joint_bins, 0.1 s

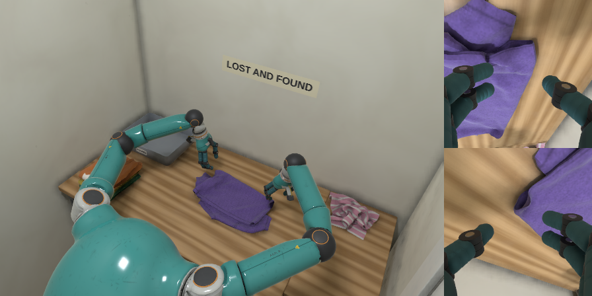R joints 117 66 -72 84 99 -78 -92, 637 -170 901, 20 24 -95, -74 67 1, 50, tips 0 -34 145, 12 33 147, -12 33 146. L joints 107 59 -52 83 -91 88 55, 638 151 902, 20 -25 -95, 97 16 17, 49, tips 0 34 146, 12 -33 147, -12 -33 147. Torso joints 337. Base. Camera -280 -504 1885, 65 43 -63, 58 -82 4

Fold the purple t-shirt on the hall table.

129 127 128 129 129 122 118 100 128 128 128 128 128 128 128 128 128 129 128 127 131 129 133 128 101 128 128 128 128 128 128 128 128 128 129 128 128 128
